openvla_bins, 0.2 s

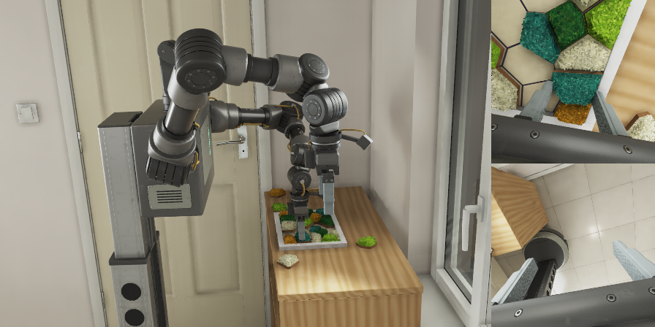R 179 78 1263, 5 95 30, -4 30 -95, 110. L 197 246 2031, 6 95 30, 2 30 -95, 58. Base. Camera 895, -5 -95 -30

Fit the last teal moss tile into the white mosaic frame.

128 128 128 128 128 128 255 129 131 127 128 128 128 108 128 128 128
